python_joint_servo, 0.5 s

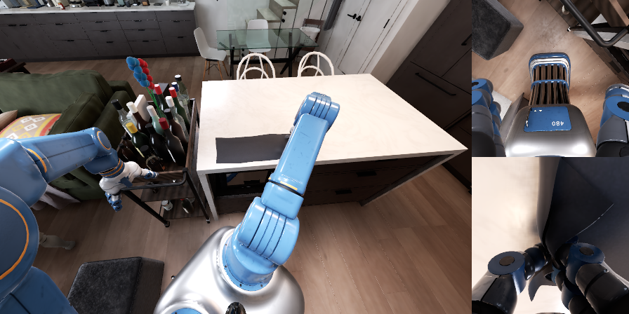R joints 77 45 1 59 -7 56 -118, 156 -752 40, -1 0 -100, 72 69 -1, 0, tips 0 -10 115, 16 8 119, -16 8 119. L joints -52 43 -32 97 4 54 113, 447 -25 195, 0 0 -100, 0 -100 0, 115, tips 0 72 116, 15 -71 117, -15 -71 117. Torso joints 267. Camera 28 -57 684, 39 -47 -79, -77 -64 0
right.servo_j([1.349, 0.788, 0.011, 1.036, -0.114, 0.980, -2.055])
right.gripper.move(0.000)
right.move_thumb(0.000, -0.010, 0.115)
right.move_index(0.016, 0.008, 0.119)
right.move_middle(-0.016, 0.008, 0.119)
left.servo_j([-0.903, 0.743, -0.565, 1.694, 0.068, 0.943, 1.965])
left.gripper.move(0.115)
left.move_thumb(0.000, 0.072, 0.116)
left.move_index(0.015, -0.071, 0.117)
left.move_middle(-0.015, -0.071, 0.117)
torso.move(0.267)

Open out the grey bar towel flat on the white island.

right.gripper.move(0.036)
right.move_thumb(0.000, -0.030, 0.116)
right.move_index(0.015, 0.030, 0.118)
right.move_middle(-0.015, 0.030, 0.118)
